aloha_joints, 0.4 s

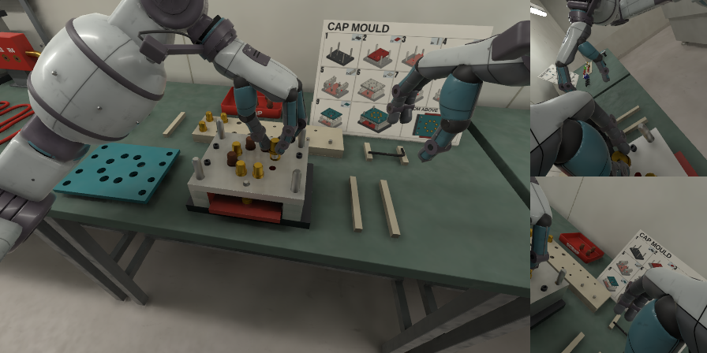R joints 135 71 -77 138 -110 79 -120, 605 -219 193, 12 2 -99, 98 15 12, 70, tips 22 13 153, 33 103 155, 9 103 154. L joints 99 34 -41 114 99 -88 -24, 616 10 155, -1 -12 -99, 11 99 -12, 8, tips 21 -42 153, 34 -70 155, 9 -71 154. Torso joints 279. Base. Camera 260 5 412, 71 4 -70, 6 -100 0
[1.720, 0.593, -0.723, 1.981, 1.732, -1.529, -0.417, 0.07, 0.021, -0.042, 0.153, 0.034, -0.070, 0.155, 0.009, -0.071, 0.154, 2.349, 1.238, -1.349, 2.413, -1.926, 1.380, -2.086, 0.59, 0.022, 0.013, 0.153, 0.033, 0.103, 0.155, 0.009, 0.103, 0.154, 0.279, 0.000, 0.000, 0.000]

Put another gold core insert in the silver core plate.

[1.687, 0.612, -0.725, 1.998, 1.721, -1.497, -0.443, 0.00, 0.023, -0.056, 0.149, 0.032, -0.063, 0.152, 0.008, -0.065, 0.152, 2.348, 1.238, -1.350, 2.413, -1.927, 1.379, -2.086, 0.59, 0.022, 0.013, 0.153, 0.033, 0.104, 0.155, 0.009, 0.104, 0.154, 0.280, 0.000, 0.000, 0.000]
